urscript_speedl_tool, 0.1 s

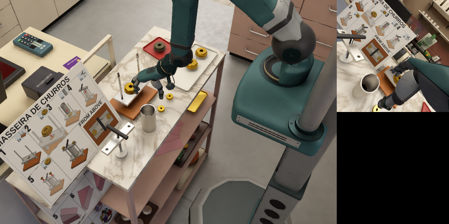R -73 979 862, 0 100 0, -95 0 31, 80, tips 15 0 124, 21 94 125, 4 95 125. Base. Camera 1135, 0 78 62, 100 0 0

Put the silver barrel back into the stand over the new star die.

speedl(in_tool([0.088, -0.017, 0.053, -0.07, -0.05, -0.23]), a=5)
rq_move(43)
set_thumb([0.000, 0.000, 0.000])
set_index([0.000, 0.000, 0.000])
set_middle([0.000, 0.000, 0.000])
set_base([0.000, 0.000, 0.00])
